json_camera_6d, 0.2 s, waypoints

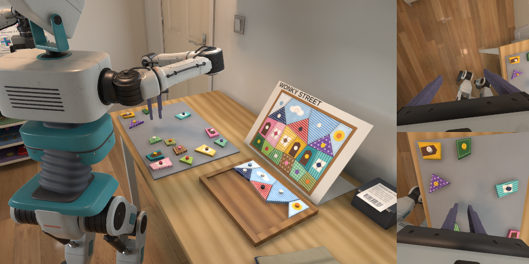R -198 -74 1281, 1 86 52, 96 -14 23, 30. L -686 -252 1202, 0 85 52, 93 -19 32, 128. Base. Camera 1451, 0 -86 -52
{"right": {"position": [-0.198, -0.074, 1.281], "rotation": [-0.267, -0.495, 0.827, 0.964, -0.143, 0.226], "gripper": 0.030}, "left": {"position": [-0.686, -0.252, 1.202], "rotation": [-0.368, -0.485, 0.793, 0.930, -0.189, 0.316], "gripper": 0.128}, "base": [0.000, 0.000, 0.000]}

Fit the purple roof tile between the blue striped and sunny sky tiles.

{"right": {"position": [-0.248, -0.081, 1.294], "rotation": [-0.383, -0.476, 0.792, 0.924, -0.196, 0.329], "gripper": 0.030}, "left": {"position": [-0.686, -0.252, 1.202], "rotation": [-0.368, -0.484, 0.794, 0.930, -0.189, 0.316], "gripper": 0.128}, "base": [0.000, 0.000, 0.000]}
